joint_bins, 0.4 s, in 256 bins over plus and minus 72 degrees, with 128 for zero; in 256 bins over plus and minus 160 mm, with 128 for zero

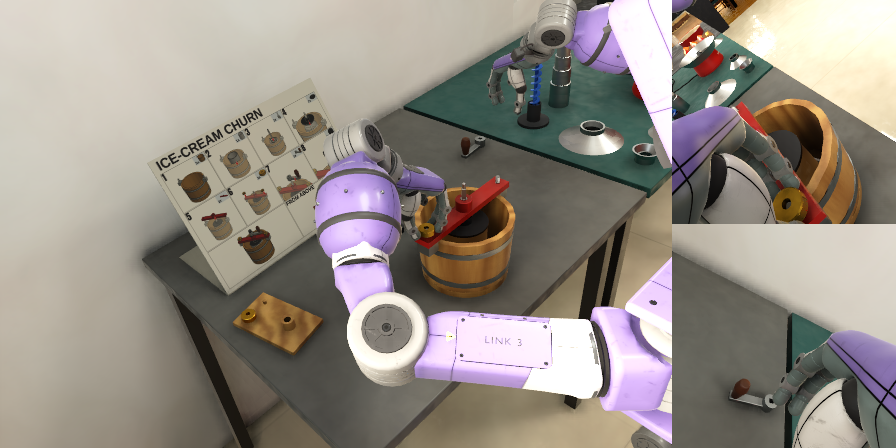R joints 136 47 -77 84 -115 87 -131, 661 -270 961, 0 0 -100, 97 -26 0, 47, tips 15 16 124, 24 77 125, 7 78 125, -10 40 66. L joints 128 46 -67 88 120 -91 -51, 519 142 944, 0 0 -100, 17 99 0, 23, tips 16 -28 124, 24 -67 126, 6 -65 125, -10 -43 56. Torso joints 245. Base. Camera -19 678 1557, 66 -44 -61, -64 -76 -14

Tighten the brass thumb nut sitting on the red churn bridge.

128 128 128 128 128 128 128 124 128 128 128 128 128 128 128 128 128 128 128 128 128 128 128 128 128 128 128 104 128 133 128 128 121 127 128 122 128 128 129 133 128 128 128 128
